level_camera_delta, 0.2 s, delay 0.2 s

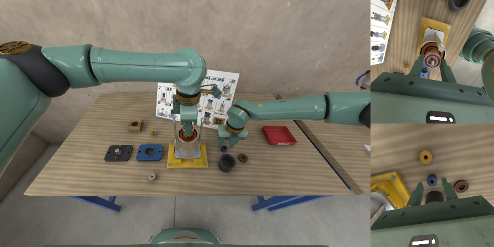R 191 500 313, 0 100 -1, 100 0 0, 46. L 10 340 289, 0 100 0, 2 0 -100, 40. Base. Head 0 48. Camera 547, 0 74 67, 100 0 0

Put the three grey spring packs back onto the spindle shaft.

R499531499 L500520499500500500490 B500500500
